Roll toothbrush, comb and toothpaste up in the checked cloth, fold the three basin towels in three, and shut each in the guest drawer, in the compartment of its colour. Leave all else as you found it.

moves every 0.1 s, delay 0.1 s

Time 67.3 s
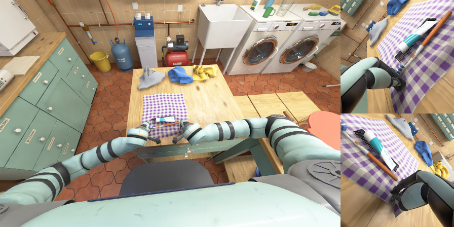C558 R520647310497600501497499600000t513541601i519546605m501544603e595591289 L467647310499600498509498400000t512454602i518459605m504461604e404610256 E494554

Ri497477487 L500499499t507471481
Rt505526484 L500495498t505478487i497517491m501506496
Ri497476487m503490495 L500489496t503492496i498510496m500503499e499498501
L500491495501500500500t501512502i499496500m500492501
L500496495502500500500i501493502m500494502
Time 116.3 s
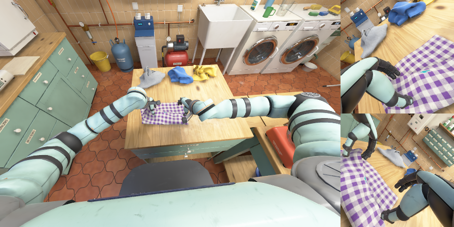C558 R519627332483598513473482595055t513506605i518573606m503574605e604570296 L475634339522596482508479402049t513491605i518430605m503429606e410597279 E494554

R502500511499489497500t500502500m500499500 L490496504504516503500t500499500i500502500m500501500
R502499510499488497500t500506500i500496500m500497500 L491496504504516503500
R502500509498489497500t500501500i500497500 L491495503504516502500i500498500m500501500
R502500509498489497500t500504500i500499500 L492494502504516502500t500501500i500499500
R501499510499489497500t500499500i500499500m500498500 L492494503505516502500
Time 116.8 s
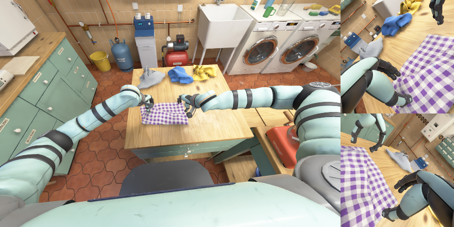C558 R521627337487599507453487588047t513511605i518570606m503571605e604562298 L471632343512598486480489403045t513489605i518433605m503431605e404593279 E494554

R500499510499489497500t500503500i500498500m500499500 L491495504505516503500
R499500510498489496500t500507499i500495499m500498499 L491496504504516503500t500495500i500503500m500501500
R499500511498489496500t500501500i500497500m500497500 L491496503504516502500t500498500i500502500m500502500
R500500511498488497500t500503500i500498500 L491496503504516502500t500496500i500502500m500501500
R501500510498488497500t500498500i500499500 L491496503504516502500t499500500m500502500
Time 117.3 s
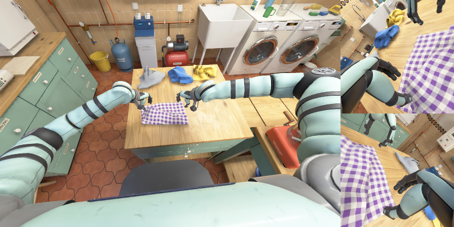C558 R522628344492600502435494575040t513515604i518566605m503568605e600554303 L466630346503600492451495413041t513487605i518434605m503432605e399589279 E494554

R501500509499489497500m500499500e481477512 L491495503505516503500
R501499508499490497500m500499500e480477511 L492495502505515503500t500501500
R501498504499494498500e487486507 L495496501502509501500
R500498500500498499500e494496503 L498498500500503500500
R500499499
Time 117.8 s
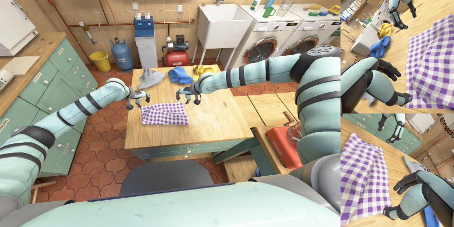C558 R523628349497600498421499562040t513513604i518565605m504566605e592543308 L463628349498600500430498429040t513487605i518434605m503434605e396585279 E494554

hold
L501499498
hold
R500500496500504500500 L501500499500498500500
R501503492500511500500 L503502500500494500500
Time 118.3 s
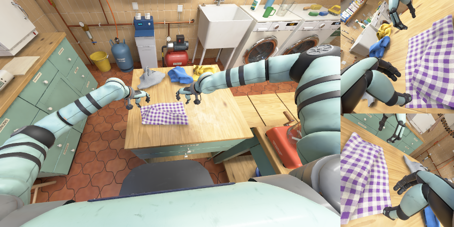C558 R523629349497600498421499562040t513513604i518565605m504566605e592543308 L463628349498600499429498429040t513487605i518434605m503434605e395585279 E494554

R502504490500515500500 L504502500500492500500t500499500i500501500
R502502491500517500500 L505502499501491500500
R501502491500517500500t500501500m500499500 L505503499501491500500t500497500i500502500m500501500
R501503490501517500500 L504504499500491500500t500499500i500501500
R501504490501517500500t500503500i500498500 L504504499500491500500
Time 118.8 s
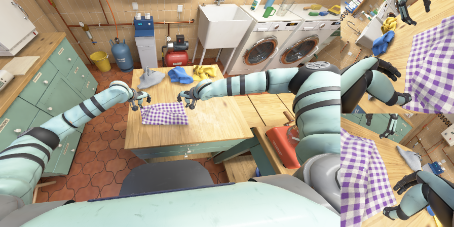C558 R523631345497600498441500581040t513513604i518565605m504566605e597553305 L464631349498600500440499420039t513486605i518435605m503434605e398588278 E494554

R501504489500517500500t500501500i500499500 L505504500500491500500
R502504489500517500500t500502500i500498500m500499500 L505504500500491500500
R502503489500516500500t500499500i500500501e496510500 L506503499500491500500
R501503490501516500500i500499500e494509502 L506502499500491500500m500501500
R501504490500517500500i500501500 L505503499500491501500
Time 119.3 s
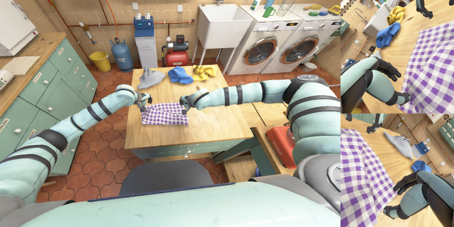C558 R523633339496600500470499595036t513515604i518564605m504564605e597561303 L467634349499600499455498411037t513486605i518436605m503435605e402592278 E494554

R501504491500517500500t500501500i500500499 L505504500501492501500
R501504491500517499500t500501500 L504503500501491500500
R501504490500517499500i500499500 L504503499500491500500t500499500i500501500
R500504491500516500500 L504503499500491500500
R500506493500512500500 L504505500501493500500
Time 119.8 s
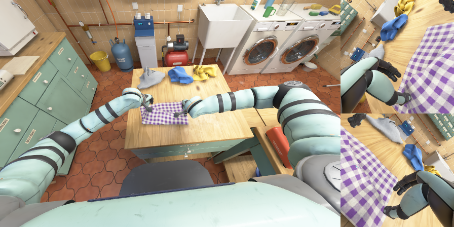C558 R522636334497600501503499600036t513515604i518564605m504564605e593567304 L469636348498600498472498404037t513486605i518436605m503436605e407596278 E494554

R499509495500506499500 L503509500
R498512498 L501512499
R499513500 L500513499
R499510499 L499511498
R500507498 L499507498500500500500
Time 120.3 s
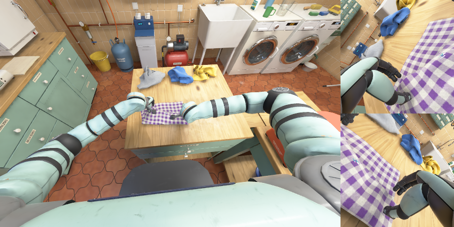C558 R522642332497600501514500599036t513515604i518563605m504564605e590573303 L470642349498600499478499403036t513485605i517436605m503436605e410599277 E494554

R501505498 L499505499
R501505499 L501505499
R501503499 L501504499
hold
R500499499
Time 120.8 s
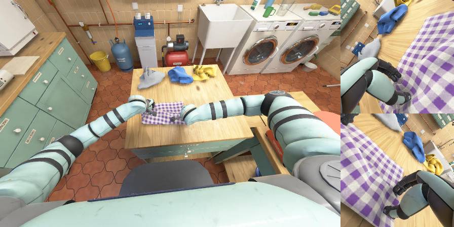C558 R522646332497600501514499599036t513515604i518563605m504564605e589576303 L470646348498600499478499403036t513485605i517436605m503436605e411600276 E494554

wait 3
Rt500501500i500499500m500499500 Li500501500m500501500
Rt500507499i500496499m500498499 Lt500493499i500504500m500502500
Rt500502500i500498500m500498500 Lt500498500i500502500
Rt500504500i500497500 L500499499t500495499i500503500
Rt501512498i500492499m500495500 Lt501487497i500509498m500505499
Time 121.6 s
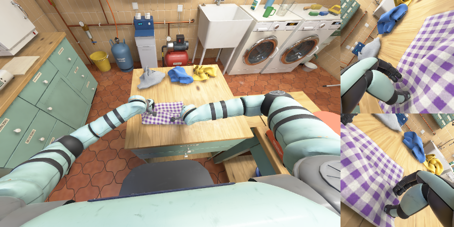C558 R522646332497600501514499599030t513519604i518561605m504562605e589576303 L470646348498600499478499403030t513481604i517439605m503438605e411600276 E494554

Rt502523494i500485497m500492498 Lt500499500i500501500m500501500
Rt502523492i499484495m500490497 Lt500493499i500505499m500503500
Rt502518493i499487496m500491498 Lt501487496i500509498m500505499
Rt501511496i499491497m500493499 Lt502477491i500516495m500509497
Rm500495499 Lt502480492i500514495m500509497
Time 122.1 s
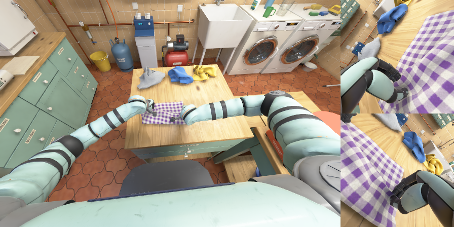C558 R522646332497600501514499599001t514537599i517548602m504553603e589576303 L470646348498600499478499403017t513473603i517446604m503441605e411600276 E494554

Rt501511495i500489496m500496499 Lt501487495i499509497m500507498
Rt502512495i500488496m500496500 Li499509497
Rt502513494i500487495 Lt502488496i499511497m500504500
Ri500486495m500497500 Lt502488495i500512496m500504500
Rt502515494i500485495m500496499 Lt502487494i499513495m500505499
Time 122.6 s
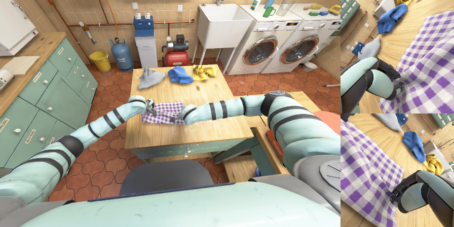C558 R522646332497600501514499599000t514538600i517549604m504546603e589576303 L470646348498600499478499403000t513462600i517451604m503450603e411600276 E494554

Rt502515493i500485494 Lt502486493i499515494m501506498
Ri499485494m500496499 Lt502485493
Rt502516492i499484493m500496498
Li500515494
Ri500483493 Lm500506498
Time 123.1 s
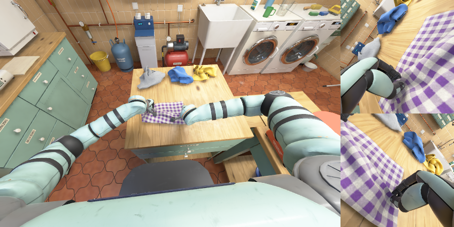C558 R522646332497600501514499599000t513538601i516548605m503544603e589576303 L470646348498600499478499403000t513462601i517451604m504452603e411600276 E494554

Rm501496499 Lt502484492
Rt503517492 Li498515493
hold
R500497499i501483492m500496498e499496502 L500497499
R500493498t503518491i501482492 L500493498i496514494
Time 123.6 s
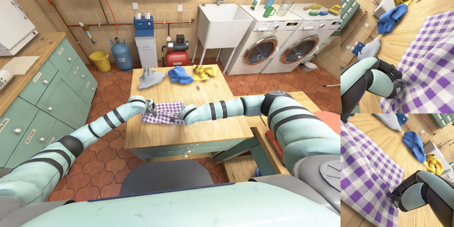C558 R522646332497600501514499599000t512538602i516548605m504544603e589576303 L470646348498600499478499403000t513461601i521454604m504452604e411600276 E494554

R500490498m500495498 L500489498
R500489498 L499488497t503485493
R500490498 L498488495i499514494m500506498
R500491497 L497487493500498500500
R500490495500499500500 L497487492500496500500t505484492i499515493m500507497
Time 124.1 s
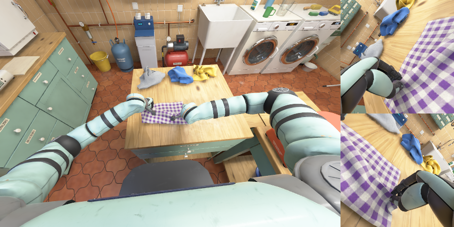C558 R522642331497600501514499599000t513538602i517548605m503543603e590573303 L469641347499600499478499402000t511460601i520455604m504452604e409599276 E494554

R499490495500498500500 L497487491500495500500i496512494m500508496e496498499
R500491495500498500500 L497487490500495500500t504484492
R500491494 L498486490500496500500i494510495
R500492495500499500500 L499488493500496500500m501508497
R500495497 L500493496i497512494
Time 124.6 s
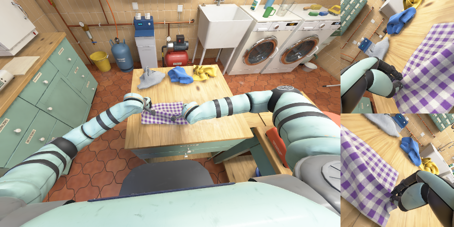C558 R522637329497600501511499599000t513538602i517548605m503543603e592571303 L468634342499600499487499401000t509459600i518456604m503452604e407599274 E494554

L500497498
Li501514494
Lm501510495
Lt508484492i501514493
hold
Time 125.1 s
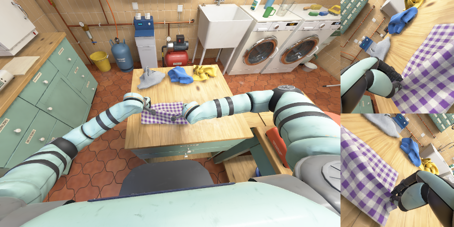C558 R522637329497600501511500599000t513538602i517548605m503543603e592571303 L468634342499600499488499401000t508459600i518458604m503451606e407600274 E494554

hold
hold
hold
hold
hold
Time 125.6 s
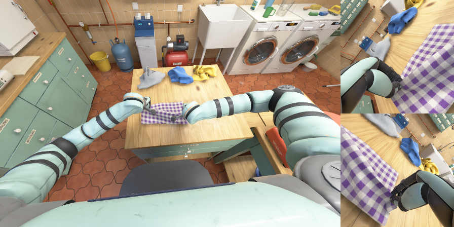C558 R522637329497600501511500599000t513538602i517548605m503543603e592571303 L468634342499600499488499401000t507459600i516457604m503451606e407600274 E494554

R500497496502499500500 L499494492501498500500
R500495492503497500500 L499489486502496500500
R500494490503497500500 L500487483503496500500
R500494491503497500500 L501487483503496500500
R500495492503497500500 L501488485503495500500
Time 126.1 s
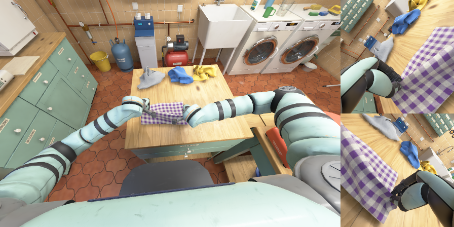C558 R522636326497600505507496600000t513538602i517548605m503543603e593571303 L468629336499600502493502400000t507459600i516457604m503451606e406601272 E494554

R501496492503497500500 L501489485503495500500
R500497490503497500500e502499499 L501491484503496501500
R500497488503497500500 L501493483503496501500
R500497488503497500500 L500496482503495500500
R501498487503497500500 L500497483503495500500
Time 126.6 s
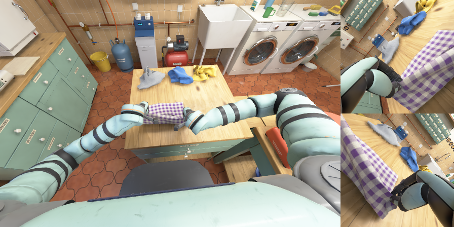C558 R522635321496599510501490599000t513538602i517548605m503543603e594571302 L468625327499600508502508400000t507459600i516457604m503451606e408606267 E494554

R502498488503497500500 L500497482502496501500
R501498489503497500500 L500497481502496501500e503508489
R500500489503498500500 L500500481503497500500e499506489
R500502490503500500500 L500504481503499500500
R500502489503500501500 L499505482503500501500
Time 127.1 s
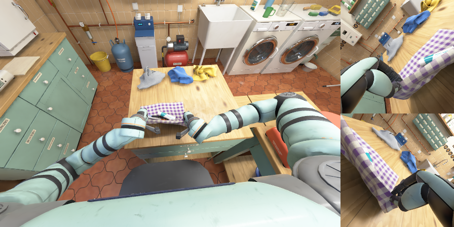C558 R523635315496599516497484599000t513538602i517548605m503543603e596574300 L468625317498599514509514401000t507459600i516457604m503451606e409610259 E494554

R500502488503500501500 L499504482503500501500
R500503488503500500500e497509497 L500504482503500500500
R499504488503500500500 L500505483503500500500
R500504490503500500500 L500508484502500500500
R500504490502500500500 L501509485502500500500e494499492
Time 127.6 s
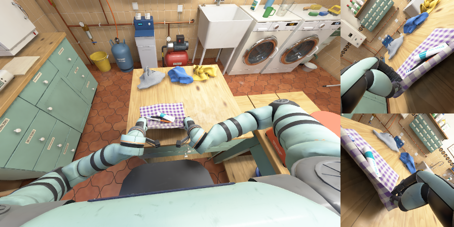C558 R522637310495598522497478598000t513538602i517548605m503543603e595580297 L467628308497598519508520402000t507459600i516457604m503451605e406612252 E494554

R500504490502500500500 L501510485502500500500
R500504491502500500500 L501510486502500500500
R501505491503500500500 L501510486502500501500
R501505490 L502509486502500501500
L502505491
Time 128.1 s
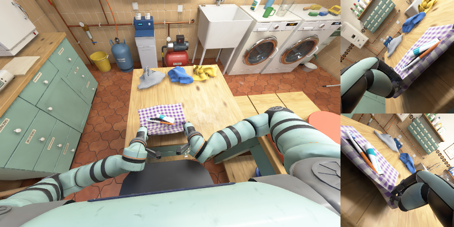C558 R523640305495596526497474597000t513538602i517548605m503543603e595586294 L468634301497597523508524403000t507459600i516457604m503451605e403613247 E494554

hold
hold
hold
hold
hold
R500499499
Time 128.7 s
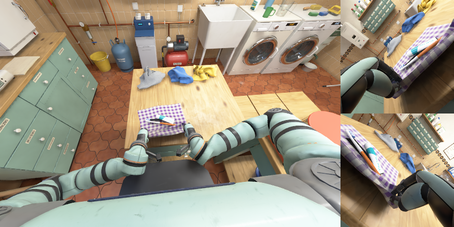C558 R523641304495596526497474596000t513538602i517548605m503543603e595587293 L468635300497597524508524403000t507459600i516457604m503451605e403613245 E494554

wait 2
R500502498498500500500 L499504497498500499500
R501504497496500500500 L499510495495500499500
R501505497495500500500 L500512494495500500500e499500499
R500505497495500499500 L501512494495500500500e499499500
R500504498495500499500 L500509495495500499500e500500499
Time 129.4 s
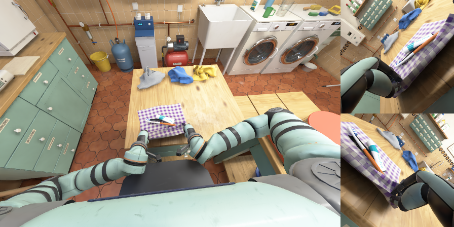C558 R523643304495598521497479598000t513538602i517548605m503543603e595586293 L468640298497598519508519402000t507459600i516457604m503451605e403613245 E494554

R500503498495500500500 L499507496495500499500e500500499
R501503499495500500500 L499506497495500500500e500501500
R501503499496500499500 L500505497496500500500i500513494e501500500
R500502499t501512495i499487495m501498499 L500503498t507491496i501508496m501507496
R500500499499500500500t500499500i500496498m500503501 L500500499t506503502i501499500m501502499
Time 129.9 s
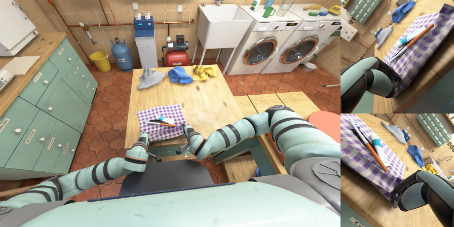C558 R523645303496599512497488599000t513538602i517548605m503543603e595585295 L468645296498600510508510401000t507459600i517457604m503451606e403613244 E494554

Rt499491503i500502500m500507502 Lt505512504i499492502m500499500
Rt499489503i501503500m500507502 Lt505514504i499491502
Rt499489502i500504500m500506501 Lt505514503i499492501m500499499
Rt500495501i500502500m500502500 Lt502507501i500497500
Rt500499500 Lt500501501
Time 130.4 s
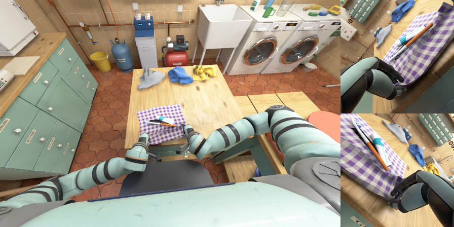C558 R523646303496599511497489599009t512529605i518550605m504550605e595585295 L468645296498600509508509401009t513471604i518449605m503450605e403613244 E494554

Rt500498500i500502500m500502500 Lt499502500i500498500m500497500
Rt500496500i500505500m500505500 Lt499503500i500496500m500495500
hold
Rm500503500
hold
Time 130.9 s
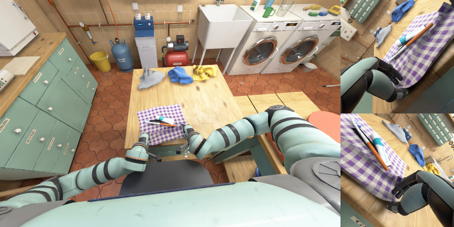C558 R523646303496599511497489599019t512524605i518555605m503555605e595585295 L468645296498600509508509401019t513476605i518445605m504445605e403613244 E494554

hold
Rt500498500i500502500m500502500 Lt500503500i500498500m500498500
Rt500495500i500505500m500505500 Lt500505500i500495500m500495500
Lt500505500
hold
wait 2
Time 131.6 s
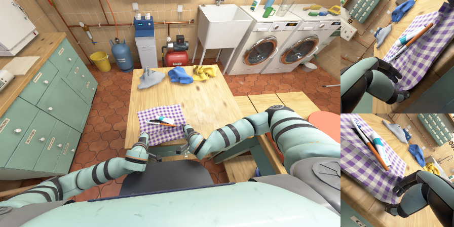C558 R523646303496599511497489599029t512519605i518560605m503560605e595585295 L468645296498600509508509401029t512482604i518440605m504440605e403613244 E494554

R500498499t501498500i500502500m500502500 L500498499499500500500t500502500i500498500m500498500
R500492499497500500500e500493505 L499492500497500499500
R500486500494500499500e501487508 L499486501495500499500t500502500i500498500m500498500
R501483501494500499500t500497500i500502500m500502500e502485507 L499484502493500500500t500502500i500498500m500498500
R501483502494500499500t500498500 L499484503493500500500
R501481505492500499500 L497482508493500499500
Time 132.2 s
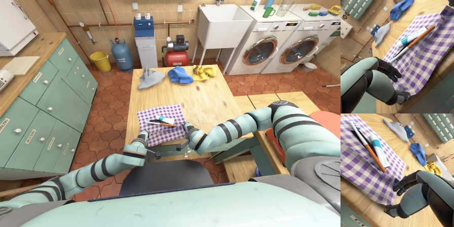C558 R523641303497600504497496600033t513517605i518563605m503562605e596580297 L468640297499600501508502400033t512484604i518437605m504437605e405614244 E494554

R501478508491500499500 L495478513492500499500
R500476509491500499500 L494477515491500499500
R500478508492500499500 L494479513492500500500e519505513
R500486504495500500500 L496487507495500500500e512503509
R500494500498500500500 L499495501e505501503
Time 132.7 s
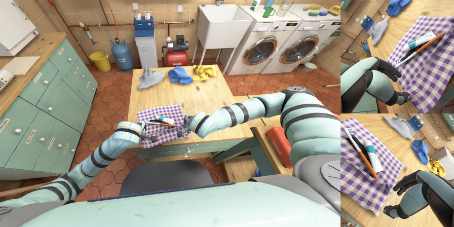C558 R524629307498599489497511599036t513515605i518564605m503564605e597568301 L465630303500599486508486401035t512484604i518436605m504436605e413617249 E494554

hold
R500499499
R500499501500499500500 L500498500
R498500507501493501500 L498498506501505500500
R497500514502486501500e507493498 L496498512502511500500
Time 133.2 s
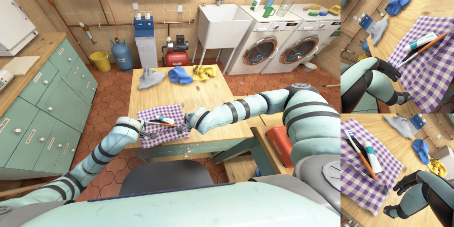C558 R524628307498599487496513599036t513515605i518564605m503564605e598567302 L465629303500599484508484402035t512484604i518436605m504436605e415617250 E494554

R496499517502483501500e507490498 L494498515502514499500
R494498516502483502500e506491498 L494499516502514499500
R494499516502484502500 L494499515503513499500
R495500517502484502500 L495500515503513498500
R496499517502483502500 L495499516503513498500
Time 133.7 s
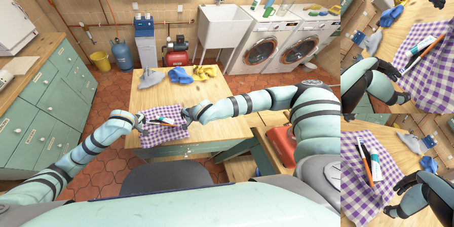C558 R522629316500599489467510594036t513515605i518564605m503564605e601562301 L463629312497599488484488402035t512484604i518436605m504436605e403609256 E494554

R496499517502483502500 L495499516502513499500
R496499516502483502500 L496500516502514499500
R497499516502483502500 L496500515503514499500
R497500516502484502500 L495499515503513499500
R497500516503484501500 L495499514503513499500
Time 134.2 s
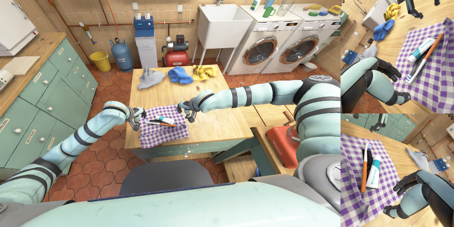C558 R521629327499600493438505578036t513515605i518564605m503564605e602558301 L461629323497600493459492409035t512484604i518436605m504436605e397603259 E494554

R496499516503483501500 L495500513503513499500
R496499517502483502500i500499500e489484510 L496500513502513499500m500501500
R496500517502483502500e485482511 L496500515502513499500
R496500516502483501500e483484511 L496500516502513499500
R496502515501483501500e482489510 L496502513502513499500
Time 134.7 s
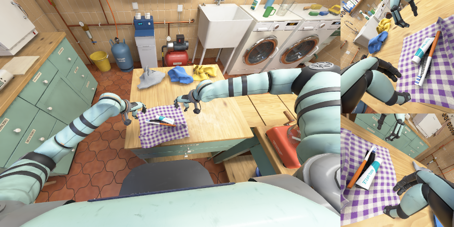C558 R520630338498600496416500554035t513515605i518563605m503564605e597551305 L459630332497600498437497423035t512485604i518436605m504437605e394598263 E494554

R495505513501483501500e485504508 L496506510501514499500
R494505512501483500500e490518504 L496507511501514499500
R495507512500483500500e492529501 L496508511501514499500
R495507512500483501500e489530500 L497507510501514500500
R494508510501483501500 L498508510500514500500
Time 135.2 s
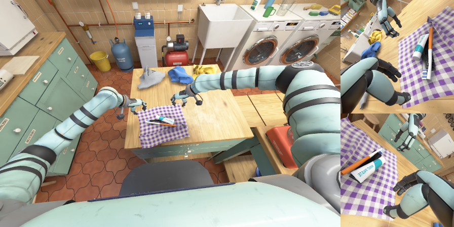C558 R517633347499600497403499525035t513515605i518563605m503564605e590555308 L458633340499600501418500442035t512485604i518436605m504437605e394595267 E494554

R494508510501483501500 L498507510500514499500
R495508511500483501500 L497506510501513499500
R495507512500483500500 L497506511501513500500
R496507511501484500500 L497507510501513500500
R498509506501491500500 L498509506501508500500
